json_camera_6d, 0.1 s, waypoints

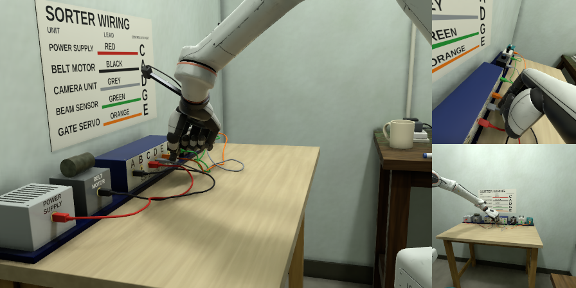R -108 36 1062, -35 89 29, 30 -19 94, 0, tips 30 62 114, 25 67 177, 9 62 106, -14 57 94, -31 55 85. Base. Camera 303, -3 -98 -20
{"arm": {"position": [-0.108, 0.036, 1.062], "rotation": [-0.889, -0.414, 0.197, 0.296, -0.191, 0.936], "gripper": 0.000, "thumb": [0.030, 0.062, 0.114], "index": [0.025, 0.067, 0.177], "middle": [0.009, 0.062, 0.106], "ring": [-0.014, 0.057, 0.094], "little": [-0.031, 0.055, 0.085]}, "base": [0.000, 0.000, 0.000]}

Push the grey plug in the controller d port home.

{"arm": {"position": [-0.109, 0.036, 1.062], "rotation": [-0.891, -0.410, 0.195, 0.296, -0.197, 0.935], "gripper": 0.000, "thumb": [0.031, 0.063, 0.114], "index": [0.025, 0.068, 0.177], "middle": [0.009, 0.062, 0.106], "ring": [-0.014, 0.057, 0.094], "little": [-0.031, 0.055, 0.085]}, "base": [0.000, 0.001, 0.000]}
